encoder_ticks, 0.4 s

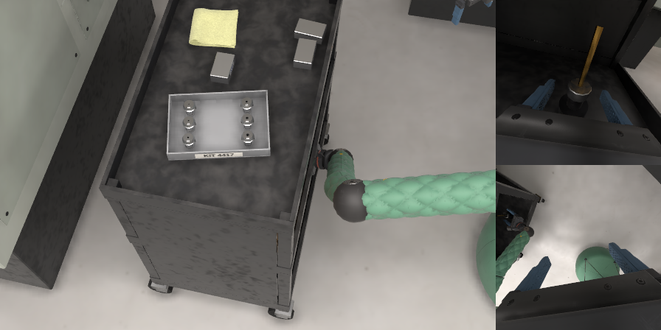R joints 92 18 -69 107 -82 110 -90, 635 91 675, 0 0 -100, 0 -100 0, 110. L joints 70 56 -122 87 -9 -74 -43, 794 625 100, 72 64 -27, 67 -74 1, 86. Torso joints 277. Camera -128 1246 2143, 42 -21 -88, -53 -85 -4
3098,2255,1268,3263,1120,3305,1029,110,2843,2686,661,3039,1950,1211,1562,86,277

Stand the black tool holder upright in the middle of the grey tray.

3098,2255,1268,3263,1120,3305,1029,110,2838,2677,667,3001,1952,1241,1564,69,277
